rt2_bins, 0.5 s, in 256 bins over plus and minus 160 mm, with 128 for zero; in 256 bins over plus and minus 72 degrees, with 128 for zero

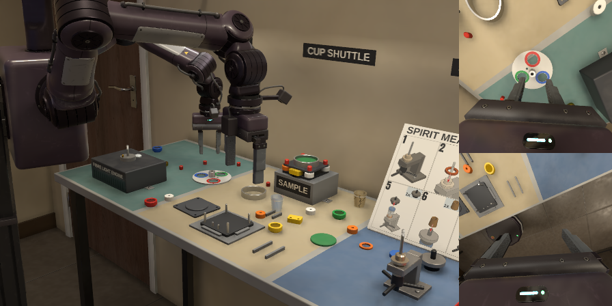R 363 -495 1120, 0 0 -100, 0 -100 0, 110. L 558 96 963, -1 0 -100, -93 36 1, 43. Base. Camera -129 -1392 1485, 43 85 -31, 89 -45 1

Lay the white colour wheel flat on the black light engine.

0 128 128 128 128 128 128 0 134 134 106 128 128 130 155 128 128 128
